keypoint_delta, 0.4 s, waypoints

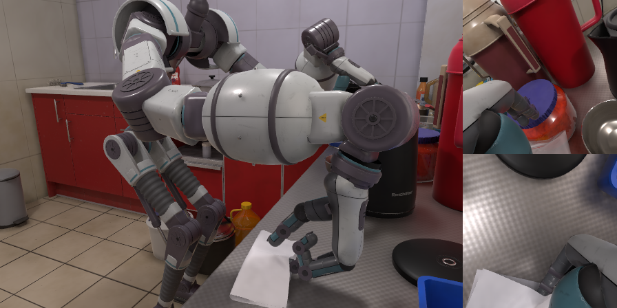R 78 302 501, -74 54 40, 38 83 -42, 7, tips 21 38 153, 23 78 155, 9 54 88. L 355 180 1032, 0 100 0, -89 0 45, 119, tips 21 14 152, 30 -130 154, 6 -130 154. Camera 1141, -1 27 96, 100 2 0

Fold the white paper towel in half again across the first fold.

R510494495499494502503504497t500496500i499504499m500501505 L500500500
